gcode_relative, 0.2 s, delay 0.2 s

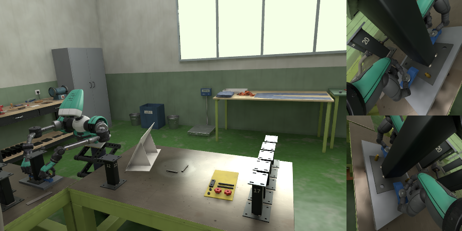R 708 56 37, 2 2 -100, 71 70 3, 12, tips 17 27 107, 18 64 109, 6 44 68, -10 41 61, -22 40 54. L 708 239 39, 3 -2 -100, -87 50 -4, 12, tips 17 -28 107, 18 -64 107, 6 -45 64, -10 -42 58, -22 -41 52. Base. Camera 1640 1744 836, -87 -43 -25, -43 90 -6

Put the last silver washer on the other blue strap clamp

T1 G91 G1 X0.0 Y0.0 Z0.0 A0.0 B0.0 C0.0 S8.5
T2 G91 G1 X0.0 Y0.0 Z0.0 A0.0 B0.0 C0.0 S0.0
T2 M100 (index) 0.2 -0.4 1.8
